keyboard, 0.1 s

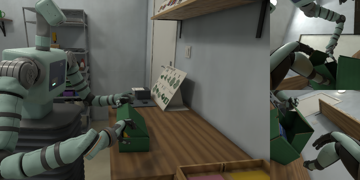R -11 359 643, 60 66 45, 23 -68 69, 45, tips 13 12 104, 18 69 105, 4 69 105. L -51 360 907, 30 35 -89, 56 69 46, 75, tips 13 4 105, 18 -84 105, 3 -83 105. Camera 1276, 0 27 96, 100 -2 0

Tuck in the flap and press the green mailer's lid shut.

R> a1 r5 w4 e2 j2 z4 middle 0 1 0 L> x2
